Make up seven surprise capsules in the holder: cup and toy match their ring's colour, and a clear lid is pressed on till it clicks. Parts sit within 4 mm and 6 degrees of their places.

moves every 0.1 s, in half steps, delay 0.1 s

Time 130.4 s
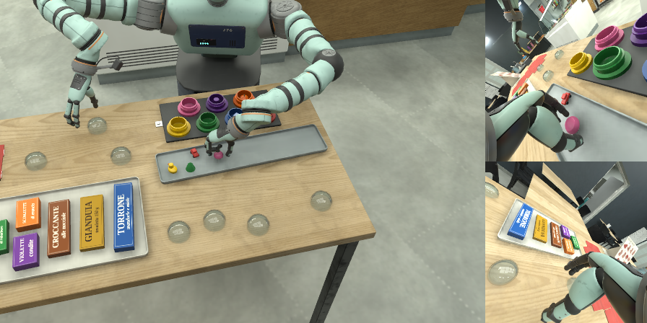C549 R403717481501600500455501411071t513497605i518581606m504581605e368677563 L495742470501600498600499497024t513486604i513436605m505463563e571698518

L501498503
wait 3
L501496503t500494500i500505500
L499496502
Li500505500
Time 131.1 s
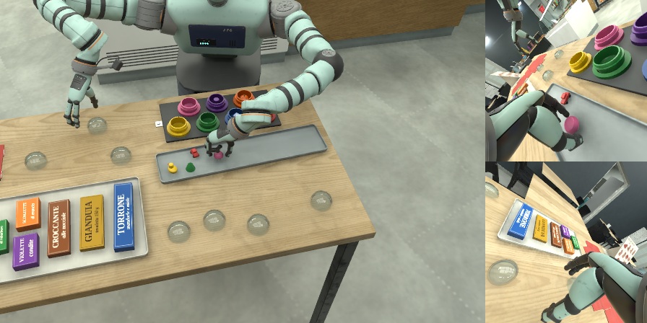C549 R403717481501600500455501411071t513497605i518581606m504581605e368677563 L494743470501600498600499497020t513483604i513438605m505463563e571698518

Lt500496500i500505500
Lt500496500i500505500
Lt500501500i500501500
Lt500496499i501504499m500500499
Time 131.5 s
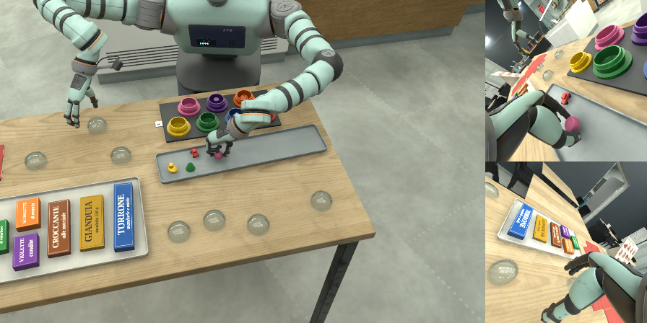C549 R403717481501600500455501411071t513497605i518581606m504581605e368677563 L494743470501600498600499497014t513480605i512442606m505463563e570698518

Lm500500497
Lt500494499i500505499
Lm500500497
Lm500500497
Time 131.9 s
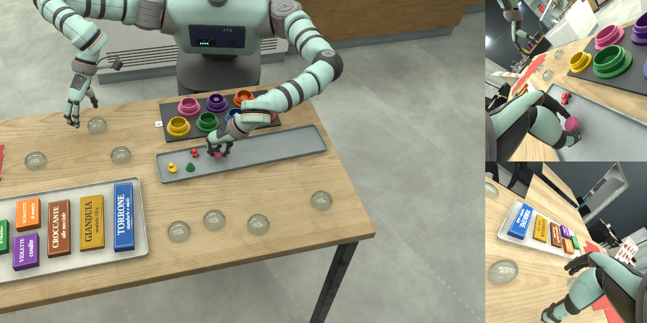C549 R403717481501600500455501411071t513497605i518581606m504581605e368677563 L494743470501600498600499497014t513479604i513442605m505463560e570698518

Li501505499
hold
hold
L501488503
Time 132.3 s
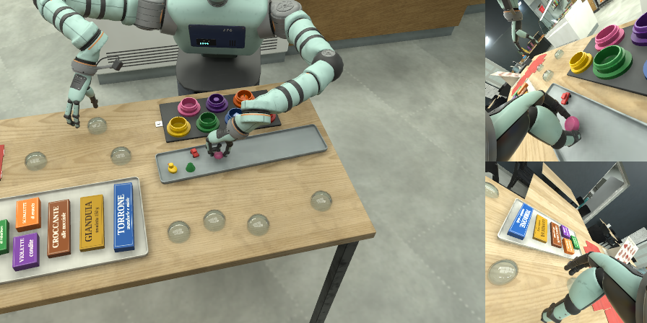C549 R403717481501600500455501411071t513497605i518581606m504581605e368677563 L494743470501600498600499497014t513479604i513442605m505463557e570698518

L500480504
L499466508
L495456515
L486454537
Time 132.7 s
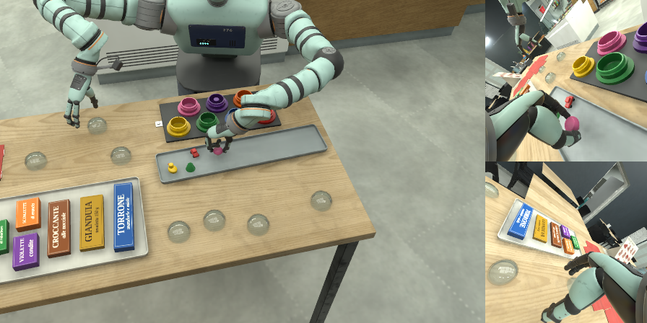C549 R403717481501600500455501411071t513497605i518581606m504581605e368677563 L494737471500600498600500497014t513479604i513442605m505463557e571696518

L475460559
L467472577e505468509
L462484588
L461490590
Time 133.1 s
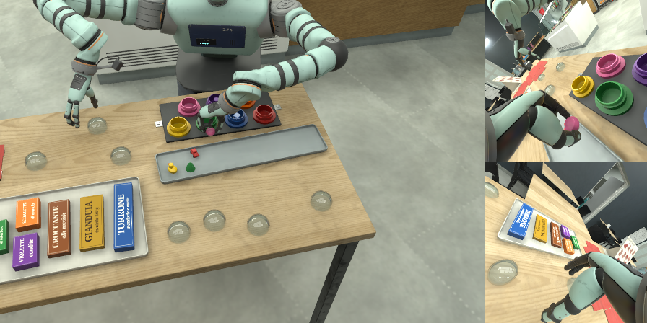C549 R403717481501600500455501411071t513497605i518581606m504581605e368677564 L487730485501600498600499497014t513479604i513442605m505463557e572689520

L459496589
L459498589
L462498588
L464498583e476476500
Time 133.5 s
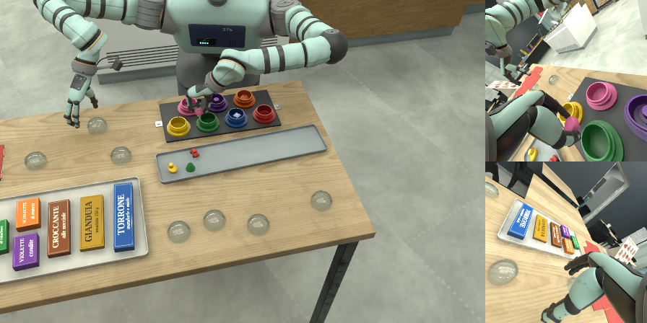C549 R403717481501600500455501411071t513497605i518581606m504581605e368677563 L478730504501600498600499497014t513479604i513442605m505463557e571683521

L466498573e474478500
L473502558e474482500
L481504544e479494498
L491506525e486502496
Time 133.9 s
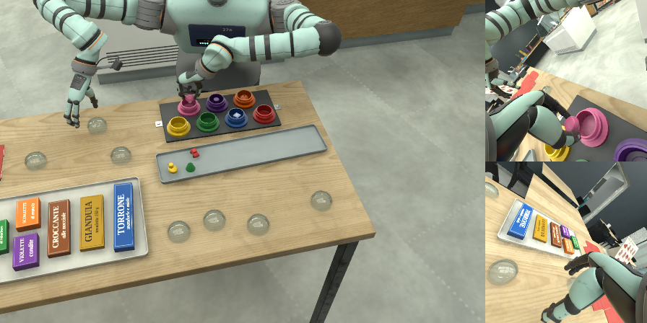C549 R403717481501600500455501411071t513497605i518581606m504581605e368677563 L471731518501600498600499497014t513479604i513442605m505463557e566677522

L498510510
hold
hold
Lt501495499m500500499
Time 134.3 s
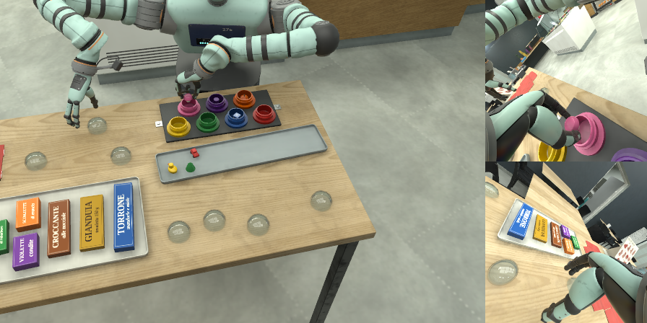C549 R403717481501600500455501411071t513497605i518581606m504581605e368677563 L470733520501600498600499497014t513479604i513442605m505463557e564677521

L503498503
hold
hold
hold
L499502502
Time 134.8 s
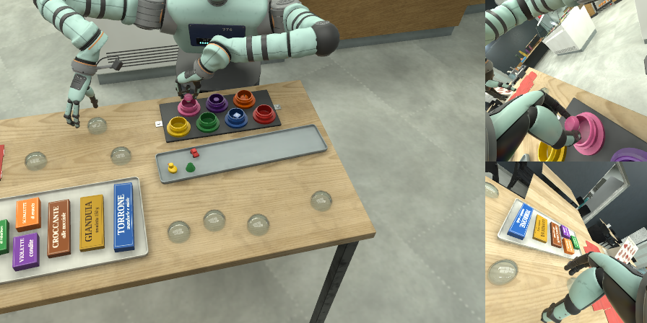C549 R403717481501600500455501411071t513497605i518581606m504581605e368677563 L470733520501600498600499497014t513479604i513442605m505463556e565677521

L497508501
L497512501
L502512501
L504508502
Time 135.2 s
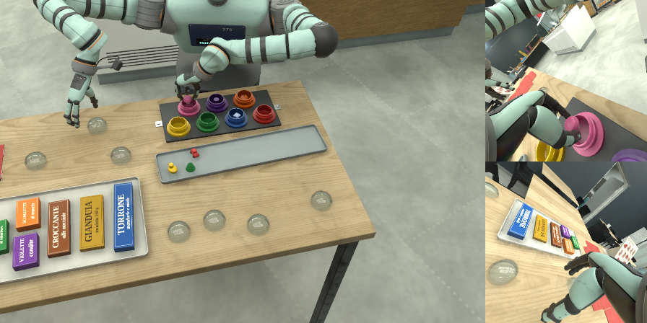C549 R403717481501600500455501411071t513497605i518581606m504581605e368677563 L469735520501600498600499497014t513479604i513442605m505463556e564678521

L501504503
hold
L501498503
hold
